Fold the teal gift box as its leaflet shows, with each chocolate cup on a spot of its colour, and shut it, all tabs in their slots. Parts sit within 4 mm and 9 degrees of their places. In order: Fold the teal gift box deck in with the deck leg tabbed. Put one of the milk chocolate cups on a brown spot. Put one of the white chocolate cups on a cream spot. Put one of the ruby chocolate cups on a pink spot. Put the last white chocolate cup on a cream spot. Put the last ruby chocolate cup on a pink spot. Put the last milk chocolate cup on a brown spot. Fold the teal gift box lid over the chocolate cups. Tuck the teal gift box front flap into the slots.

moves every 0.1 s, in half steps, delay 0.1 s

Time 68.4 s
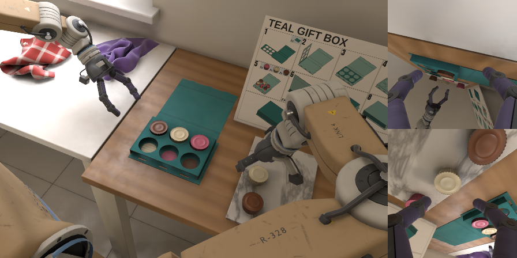C550 R552661360489595530408502460064t500459646i500540646e555578286 L464669415562563453537529588093t500555646i500445647e381596409

R509496493
hold
hold
hold
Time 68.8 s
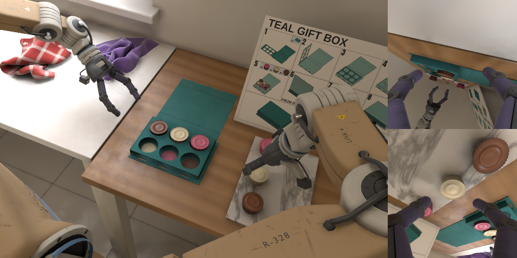C550 R554661359489595530408502461064t500459646i500540646e555577285 L464669415562563453537529588093t500555646i500445647e381596409

hold
R496498500
R494496500
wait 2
R498498498
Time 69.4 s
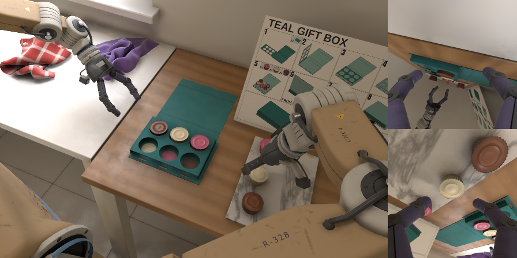C550 R553661359489595530408502461064t500459646i500540646e555577286 L464669415562563453537529588093t500555646i500445647e381596409

hold
R498504500
R500512500
R500520500
R498522500
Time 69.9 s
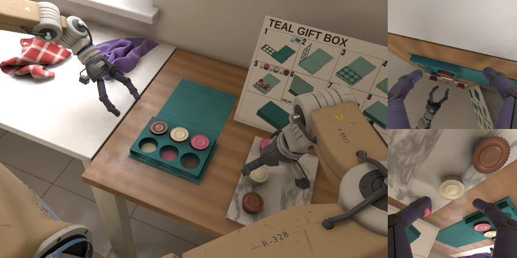C550 R553663359489595530408502461064t500459646i500540646e555579286 L464669415562563453537529588093t500555646i500445647e381596409

R498524500
R498522500
R498520500t500503500i500496500
R496512500t500512498i500483497
